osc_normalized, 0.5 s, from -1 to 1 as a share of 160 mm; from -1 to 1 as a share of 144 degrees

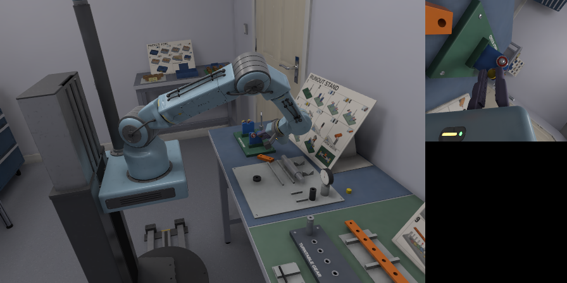R 523 102 80, -49 70 -52, -71 3 71, 15. Base. Camera 165 -891 611, 13 88 -46, 98 -19 -8

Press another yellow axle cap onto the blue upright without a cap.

[0.003, 0.042, -0.003, 0.000, 0.000, 0.000, 0.79, 0.000, -0.001, 0.000]
